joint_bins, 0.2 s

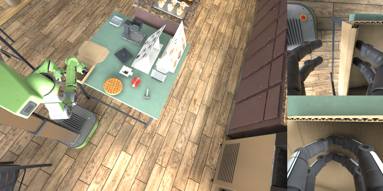R joints -31 -22 57 66 140 103 -2, 470 -2 774, 30 2 -95, -95 0 -30, 0, tips 18 -7 146, 18 2 144, -18 0 143, -18 -8 146. L joints -27 -33 28 118 126 134 -24, 318 98 794, 16 1 -99, 99 1 16, 57, tips 19 43 146, 18 -31 146, -18 -31 146, -18 44 146. Torso joints 679. Base. Camera -22 -723 2064, 38 7 -92, 43 -89 11

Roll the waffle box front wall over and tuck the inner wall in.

128 128 128 128 128 128 128 1 128 128 128 128 128 128 128 128 128 128 128 128 129 130 127 126 129 127 128 101 128 126 128 128 133 127 128 132 128 128 125 128 128 128 128 128
